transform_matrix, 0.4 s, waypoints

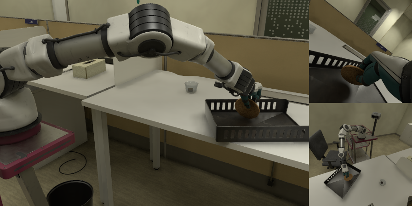R 943 -603 80, 37 -4 -93, 92 -8 37, 2, tips 16 40 123, 24 57 125, 7 57 125, -10 43 56. Camera -111 -856 504, 77 51 -38, 55 -84 -1
matrix: 0.085 0.924 0.372 0.943 0.996 -0.076 -0.038 -0.603 -0.006 0.374 -0.927 0.080; gripper: 0.002; thumb: 0.016 0.040 0.123; index: 0.024 0.057 0.125; middle: 0.007 0.057 0.125; ring: -0.010 0.043 0.056

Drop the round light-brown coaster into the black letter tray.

matrix: 0.085 0.924 0.372 0.915 0.996 -0.077 -0.037 -0.600 -0.006 0.374 -0.927 0.050; gripper: 0.007; thumb: 0.016 0.036 0.123; index: 0.024 0.060 0.125; middle: 0.007 0.061 0.125
